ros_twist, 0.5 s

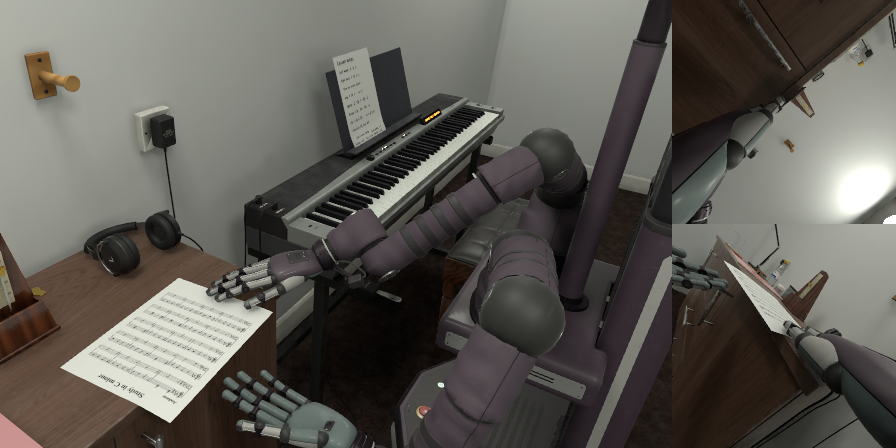R 465 419 719, 30 24 -92, 60 71 38, 33, tips 61 118 83, 26 160 108, 4 172 115, -18 161 111, -41 133 100. L 279 625 823, 40 4 92, -91 -13 40, 32, tips 61 -118 83, 27 -159 110, 4 -170 116, -18 -161 111, -41 -136 96. Camera -56 1100 1409, 43 -76 -49, -86 -51 5

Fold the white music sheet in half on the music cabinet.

right_twist: {linear: {x: -0.003, y: 0.000, z: -0.001}, angular: {x: 0.00, y: 0.00, z: 0.00}}
right_gripper: {position: 0.018}
right_thumb: {thumb_x: 0.000, thumb_y: 0.000, thumb_z: 0.000}
right_index: {index_x: 0.002, index_y: -0.002, index_z: 0.004}
right_middle: {middle_x: 0.000, middle_y: -0.002, middle_z: 0.002}
right_ring: {ring_x: 0.000, ring_y: 0.000, ring_z: 0.000}
right_little: {little_x: 0.000, little_y: 0.000, little_z: 0.000}
left_twist: {linear: {x: -0.001, y: 0.000, z: 0.000}, angular: {x: 0.00, y: 0.00, z: 0.00}}
left_gripper: {position: 0.032}
left_thumb: {thumb_x: 0.000, thumb_y: 0.000, thumb_z: 0.000}
left_index: {index_x: 0.000, index_y: 0.000, index_z: 0.000}
left_middle: {middle_x: 0.000, middle_y: 0.000, middle_z: 0.000}
left_ring: {ring_x: 0.000, ring_y: 0.000, ring_z: 0.000}
left_little: {little_x: 0.000, little_y: 0.000, little_z: 0.000}
